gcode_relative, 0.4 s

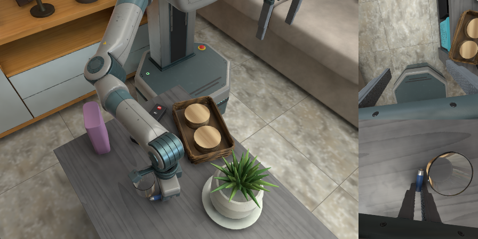R 654 -589 16, -2 -5 -100, -95 32 0, 12. L 520 -52 333, 0 0 -100, 0 -100 0, 128. Camera 944 -759 836, -48 37 -79, 60 80 1

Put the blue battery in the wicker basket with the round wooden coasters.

T1 G91 G1 X-9.6 Y52.1 Z54.6 A0.3 B0.3 C-0.5 S0.0
